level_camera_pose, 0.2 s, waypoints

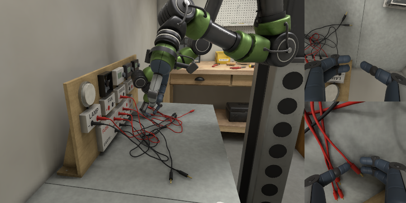R -12 444 1051, 0 100 6, -84 3 -54, 20, tips 0 -19 129, 12 18 131, -12 18 131. L -1 177 494, -22 97 4, -18 0 -98, 20, tips 0 19 129, 12 -18 130, -12 -18 130. Base. Camera 1252, -1 33 95, 100 2 0
R497611513500600506416503446020t500500500i500500500m500500500 L500544373478597504482500402020t500500500i500500500m500500500 B500500500

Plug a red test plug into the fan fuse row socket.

R497611513499600506421503439020t500499500 Li500499500m500499500
